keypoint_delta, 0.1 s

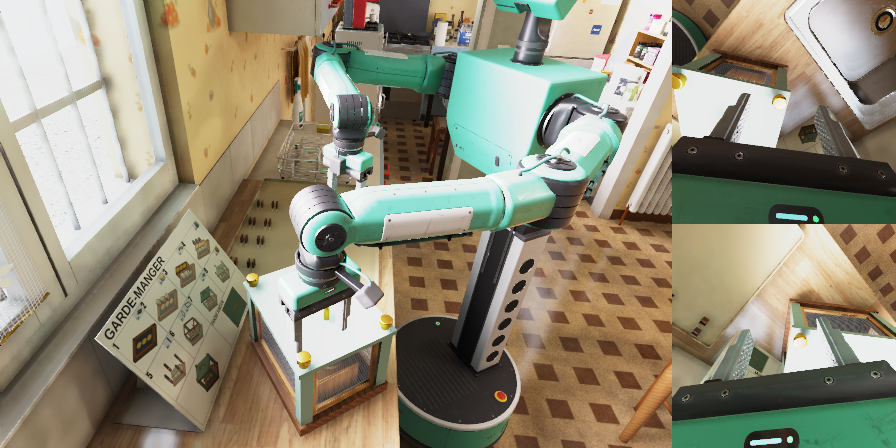R 42 502 862, 0 100 0, 75 0 -66, 70. L -6 499 439, 0 100 0, -83 1 -55, 70. Base. Camera 837, 2 56 83, 100 -4 0

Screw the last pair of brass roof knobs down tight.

done
